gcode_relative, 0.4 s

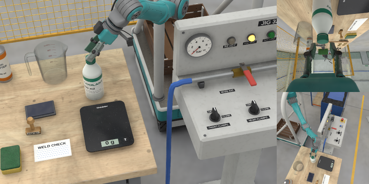R 858 -656 1111, -4 -64 -77, 100 -6 0, 44. Camera 2140 -721 2175, -70 13 -71, 21 98 -3

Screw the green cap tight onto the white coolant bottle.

G91 G1 X0.0 Y-0.2 Z2.8 A0.0 B0.0 C0.0 S22.6
